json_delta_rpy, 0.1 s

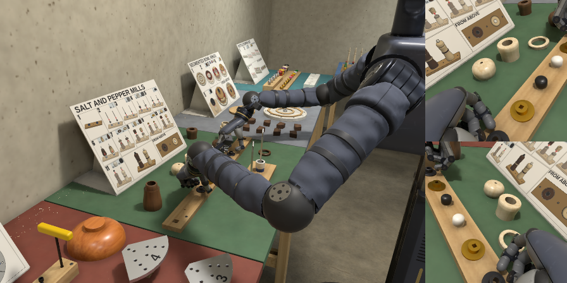R 542 -105 22, -22 26 -94, 76 65 0, 16, tips 17 24 106, 17 67 107, 6 43 74, -10 40 66, -21 39 59. L 528 178 22, -16 -31 -94, -89 46 0, 13, tips 17 -27 106, 17 -67 108, 6 -44 74, -10 -40 66, -21 -39 60. Base. Camera 120 1014 579, 38 -84 -39, -91 -41 2

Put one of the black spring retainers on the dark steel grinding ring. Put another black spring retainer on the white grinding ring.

{"right": {"position": {"x": 0.3, "y": 0.5, "z": -3.3}, "grip": 0.12, "thumb": {"thumb_x": 0.6, "thumb_y": 1.6, "thumb_z": -0.3}, "index": {"index_x": 0.0, "index_y": -1.2, "index_z": 0.4}}, "left": {"position": {"x": 0.1, "y": 0.0, "z": -3.3}, "grip": 0.12, "thumb": {"thumb_x": 0.1, "thumb_y": -1.1, "thumb_z": 0.2}}}
